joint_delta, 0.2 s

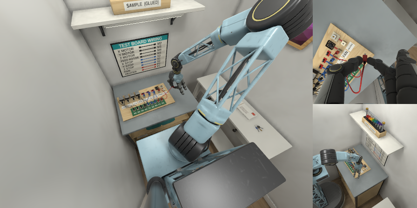R joints 67 38 54 125 125 -40 -10, 552 -216 179, 5 -6 -100, -81 -58 -1, 9, tips 0 -18 175, 30 101 174, 0 15 177, -30 104 173. Torso joints 612. Base. Camera 5 177 899, 50 -20 -84, -37 -93 0

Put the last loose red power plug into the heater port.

R504536522464513460418491t500509497i500506495m500486495r500503498 B500500500
